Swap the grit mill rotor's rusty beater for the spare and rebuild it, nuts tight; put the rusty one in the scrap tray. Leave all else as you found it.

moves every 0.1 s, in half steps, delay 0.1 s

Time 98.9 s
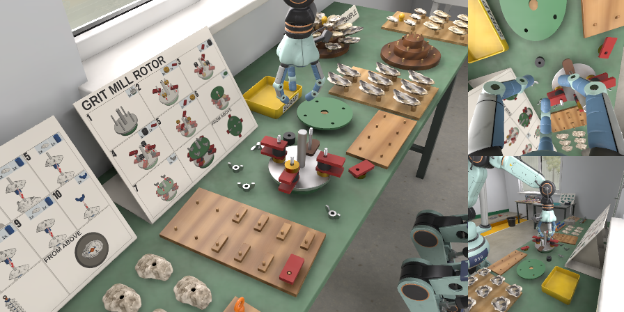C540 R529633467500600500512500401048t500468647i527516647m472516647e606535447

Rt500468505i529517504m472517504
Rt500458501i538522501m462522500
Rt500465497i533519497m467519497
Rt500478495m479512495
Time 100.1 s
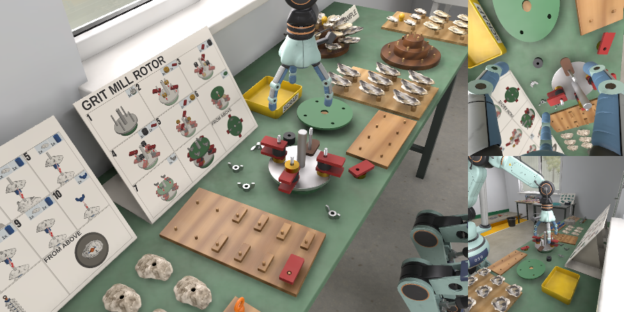C540 R531634464500600500498500400125t500430647i561535647m439535647e608533446

R538504459500560500500t500506499i492495499m509495499
R535504464500558500500t500505500i491494500m510494500
R528506471500546498500t500506500i490494500m510494500
R517510481500530498500t500507500i489494500m511494500
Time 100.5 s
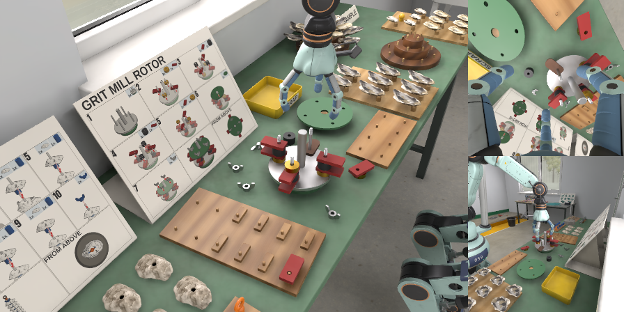C540 R539635456500600500458500409105t500436646i551529647m450529647e613529443

R509510490500516500500t500508500i490494500m510494500
Rt500508500i490494499m510494498
Rt500508500i490494495m510494494
Rt500508500i489494491m510494490
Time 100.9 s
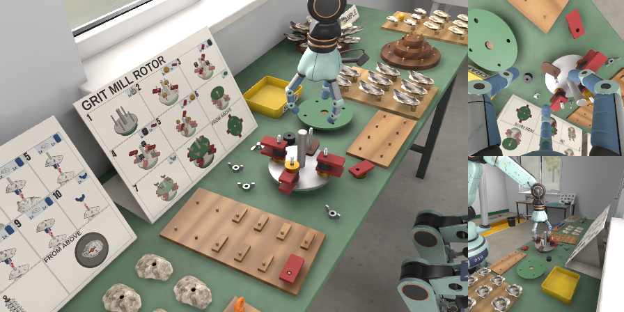C540 R540636455500600501451500413079t500446646i539522645m462522645e613529443

Rt500508500i488493487m511494488
Rt500512495i496498494m504498494
Rt500512492i496498494m504498495
Rt500512490
